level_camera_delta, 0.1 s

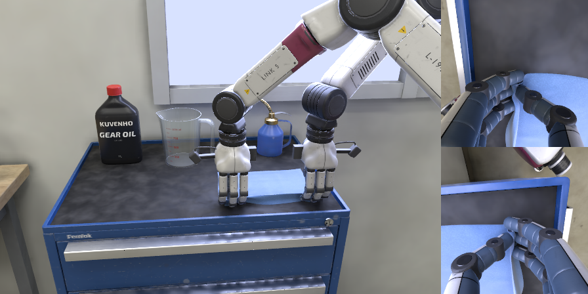R 223 462 754, 0 100 0, 9 0 -100, 0, tips 0 -10 144, 23 -4 145, 0 7 147, -23 2 145. L 27 462 735, 0 100 0, -10 0 100, 1, tips 0 10 144, 23 2 145, 0 -9 147, -23 -2 145. Camera 1440, 0 41 91, 100 0 0

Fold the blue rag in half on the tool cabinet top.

R500501501500500500499t500506497i500500500m500493498r500499500 L500501501500500500499t500492497i500501500m500508497r500502499
